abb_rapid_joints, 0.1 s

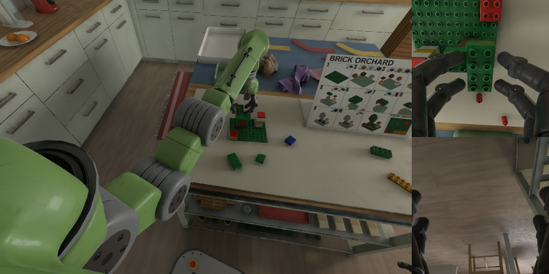R joints 52 -18 48 87 124 134 69, 306 -528 824, 3 -21 -98, 99 12 0, 126, tips 18 -74 147, 18 74 147, -18 74 147, -18 -74 147. L joints -7 47 45 14 52 -137 -13, 667 124 982, -2 0 -100, -32 95 1, 36, tips 19 26 147, 18 -26 146, -18 -26 146, -18 26 146. Torso joints 669. Base. Head 24 52. Camera 103 29 1509, 56 25 -79, 40 -92 0
T_ROB_R: MoveAbsJ [52.1,-17.9,47.7,86.6,124.1,134.2,68.8], vmax, fine, tool0;
T_ROB_R: g_MoveTo 126.1;
T_ROB_R: Set_thumb [18.4,-73.9,146.7];
T_ROB_R: Set_index [18.4,73.7,146.7];
T_ROB_R: Set_middle [-18.4,73.7,146.7];
T_ROB_R: Set_ring [-18.4,-73.7,146.7];
T_ROB_L: MoveAbsJ [-7.0,47.4,45.1,13.7,51.5,-136.5,-12.9], vmax, fine, tool0;
T_ROB_L: g_MoveTo 35.8;
T_ROB_L: Set_thumb [18.6,25.9,146.5];
T_ROB_L: Set_index [18.4,-25.9,146.4];
T_ROB_L: Set_middle [-18.4,-25.9,146.2];
T_ROB_L: Set_ring [-18.4,25.6,146.2];
Set_torso [669.0];
Set_base [0.0,0.0,0.0];
Set_head [23.5,52.1];

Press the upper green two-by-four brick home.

T_ROB_R: Set_index [18.4,73.6,146.7];
T_ROB_R: Set_middle [-18.4,73.6,146.7];
T_ROB_R: Set_ring [-18.4,-73.6,146.7];
T_ROB_L: MoveAbsJ [-7.0,47.3,47.7,12.5,52.6,-137.8,-11.5], vmax, fine, tool0;
T_ROB_L: g_MoveTo 27.5;
T_ROB_L: Set_thumb [18.6,20.9,146.5];
T_ROB_L: Set_index [18.4,-22.1,146.2];
T_ROB_L: Set_middle [-18.4,-21.7,146.0];
T_ROB_L: Set_ring [-18.4,21.7,146.0];
Set_base [0.1,-0.1,0.0];
Set_head [23.7,52.1];
